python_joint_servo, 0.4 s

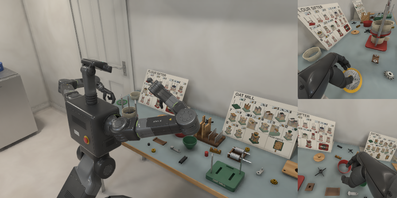R joints 117 60 -88 132 -104 80 -83, 417 -162 262, 9 33 -94, 97 -26 0, 18, tips 15 24 124, 15 70 126, 6 43 74, -10 40 66, -21 39 59. L joints 92 76 -103 67 142 -74 -53, 424 459 69, -31 -36 -88, -76 65 0, 26, tips 15 -26 124, 23 -68 125, 6 -67 125, -10 -40 66, -21 -39 60. Torso joints 259. Base. Camera -560 -1044 991, 61 64 -46, 70 -71 -6
right.servo_j([2.047, 1.046, -1.539, 2.310, -1.812, 1.400, -1.453])
right.gripper.move(0.018)
right.move_thumb(0.015, 0.024, 0.124)
right.move_index(0.015, 0.070, 0.126)
right.move_middle(0.006, 0.043, 0.074)
right.move_ring(-0.010, 0.040, 0.066)
right.move_little(-0.021, 0.039, 0.059)
left.servo_j([1.600, 1.331, -1.803, 1.174, 2.485, -1.294, -0.930])
left.gripper.move(0.026)
left.move_thumb(0.015, -0.026, 0.124)
left.move_index(0.023, -0.068, 0.125)
left.move_middle(0.006, -0.067, 0.125)
left.move_ring(-0.010, -0.040, 0.066)
left.move_little(-0.021, -0.039, 0.060)
torso.move(0.259)
base.move(0.000, 0.000, 0.000)

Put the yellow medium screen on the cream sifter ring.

right.move_index(0.015, 0.069, 0.125)
right.move_middle(0.006, 0.044, 0.074)
right.move_ring(-0.010, 0.041, 0.065)
left.servo_j([1.594, 1.331, -1.802, 1.167, 2.486, -1.297, -0.938])
left.move_thumb(0.016, -0.026, 0.124)
